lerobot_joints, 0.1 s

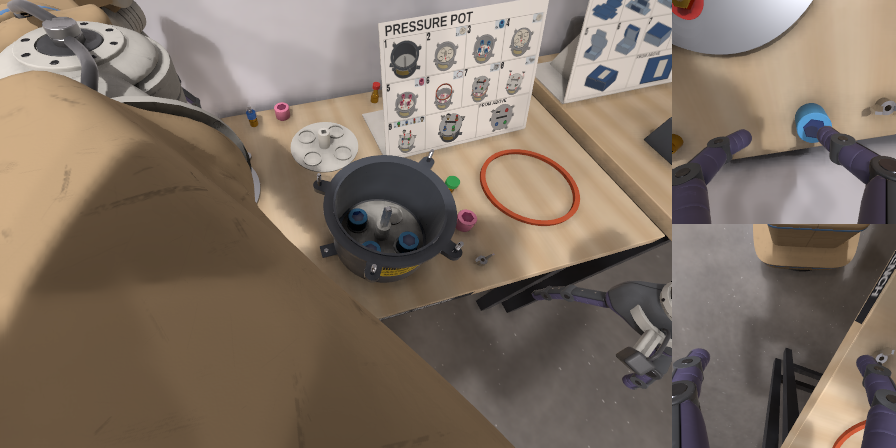R joints 94 5 -96 82 -84 4 76, 398 -93 128, 0 0 -100, 0 100 0, 126, tips 0 -74 146, 0 74 147. L joints 84 105 -106 58 -66 12 18, 79 770 78, 4 8 -100, -88 47 0, 58, tips 0 38 146, 0 -37 146. Torso joints 508. Base. Head 55 60. Camera 57 58 580, 29 41 -87, 82 -57 0
{"right_j1.pos": 94.0, "right_j2.pos": 5.4, "right_j3.pos": -96.4, "right_j4.pos": 81.8, "right_j5.pos": -84.3, "right_j6.pos": 3.7, "right_j7.pos": 76.4, "right_grip.pos": 100, "right_thumb_x.pos": 0.0, "right_thumb_y.pos": -74.4, "right_thumb_z.pos": 146.1, "right_index_x.pos": 0.0, "right_index_y.pos": 73.6, "right_index_z.pos": 146.7, "left_j1.pos": 84.4, "left_j2.pos": 105.4, "left_j3.pos": -106.5, "left_j4.pos": 58.0, "left_j5.pos": -65.8, "left_j6.pos": 11.7, "left_j7.pos": 17.6, "left_grip.pos": 46, "left_thumb_x.pos": 0.0, "left_thumb_y.pos": 37.5, "left_thumb_z.pos": 145.8, "left_index_x.pos": 0.0, "left_index_y.pos": -36.7, "left_index_z.pos": 146.4, "t1.pos": 507.8, "forward.pos": 0.0, "left.pos": 0.0, "turn_left.pos": 0.0, "pan.pos": 55.0, "tilt.pos": 59.9}

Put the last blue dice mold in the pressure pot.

{"right_j1.pos": 93.9, "right_j2.pos": 5.4, "right_j3.pos": -96.5, "right_j4.pos": 81.7, "right_j5.pos": -84.2, "right_j6.pos": 3.7, "right_j7.pos": 76.4, "right_grip.pos": 100, "right_thumb_x.pos": 0.0, "right_thumb_y.pos": -74.4, "right_thumb_z.pos": 146.1, "right_index_x.pos": 0.0, "right_index_y.pos": 73.6, "right_index_z.pos": 146.8, "left_j1.pos": 83.6, "left_j2.pos": 101.4, "left_j3.pos": -111.6, "left_j4.pos": 46.6, "left_j5.pos": -63.0, "left_j6.pos": 18.8, "left_j7.pos": 18.6, "left_grip.pos": 46, "left_thumb_x.pos": 0.0, "left_thumb_y.pos": 38.0, "left_thumb_z.pos": 145.8, "left_index_x.pos": 0.0, "left_index_y.pos": -36.5, "left_index_z.pos": 146.4, "t1.pos": 507.9, "forward.pos": 0.0, "left.pos": 0.0, "turn_left.pos": 0.0, "pan.pos": 54.9, "tilt.pos": 59.9}
